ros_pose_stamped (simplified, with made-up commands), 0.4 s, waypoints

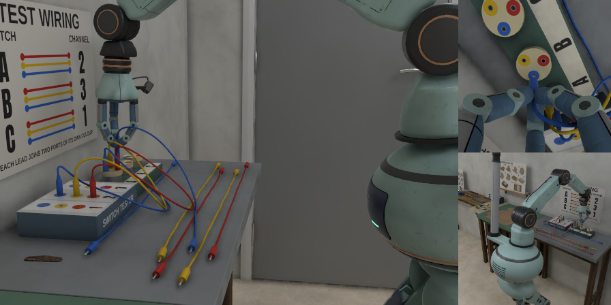R 607 -92 108, 6 0 -100, -50 87 -3, 0, tips 0 -10 146, 6 4 146, -5 4 146. Base. Camera 224 885 308, 13 -97 -22, -99 -14 0
pose: {position: {x: 0.6073, y: -0.0916, z: 0.1080}, orientation: {x: -0.256, y: 0.966, z: -0.007, w: 0.027}}
gripper: {position: 0.0002}
thumb: {thumb_x: 0.0000, thumb_y: -0.0102, thumb_z: 0.1459}
index: {index_x: 0.0065, index_y: 0.0044, index_z: 0.1459}
middle: {middle_x: -0.0051, middle_y: 0.0038, middle_z: 0.1465}
base: {forward: 0.0000, left: 0.0000, turn_left: 0.000}

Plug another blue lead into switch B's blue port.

pose: {position: {x: 0.6094, y: -0.0932, z: 0.1033}, orientation: {x: -0.256, y: 0.966, z: -0.007, w: 0.027}}
gripper: {position: 0.0027}
thumb: {thumb_x: 0.0000, thumb_y: 0.0030, thumb_z: 0.1394}
index: {index_x: -0.0101, index_y: -0.0055, index_z: 0.1346}
middle: {middle_x: 0.0121, middle_y: -0.0071, middle_z: 0.1341}
base: {forward: 0.0001, left: 0.0000, turn_left: 0.000}
